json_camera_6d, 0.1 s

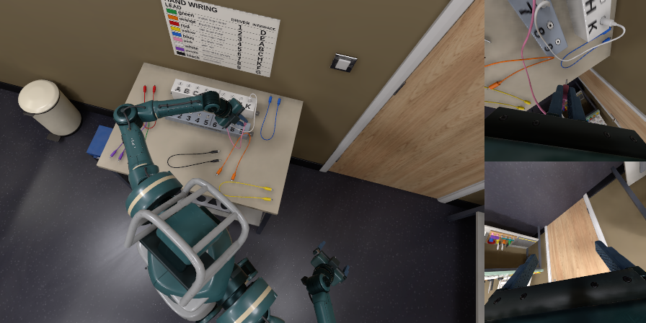R 350 360 1207, 50 -19 85, -68 -69 24, 110. L 4 -163 1305, 55 25 80, 69 -68 -26, 11. Base. Camera 1344, 3 -35 -93
{"right": {"position": [0.350, 0.360, 1.207], "rotation": [-0.539, 0.695, 0.476, -0.680, -0.693, 0.241], "gripper": 0.110}, "left": {"position": [0.004, -0.163, 1.305], "rotation": [-0.473, -0.694, 0.543, 0.688, -0.676, -0.264], "gripper": 0.011}, "base": [0.000, 0.000, 0.000]}

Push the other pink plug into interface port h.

{"right": {"position": [0.350, 0.360, 1.207], "rotation": [-0.539, 0.695, 0.476, -0.680, -0.693, 0.241], "gripper": 0.110}, "left": {"position": [0.007, -0.181, 1.308], "rotation": [-0.569, -0.576, 0.587, 0.592, -0.782, -0.193], "gripper": 0.000}, "base": [0.000, 0.000, 0.000]}
